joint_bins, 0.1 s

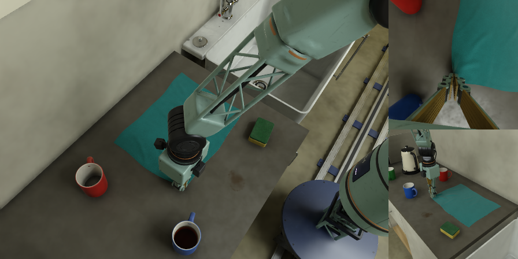R joints -39 45 107 0 28 40, 620 472 29, 1 0 -100, -2 -100 0, 2. Torso joints 160. Base. Camera 432 779 971, 24 -45 -86, -82 -57 6

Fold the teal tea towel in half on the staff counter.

130 123 129 128 132 126 0 128 128 128 128
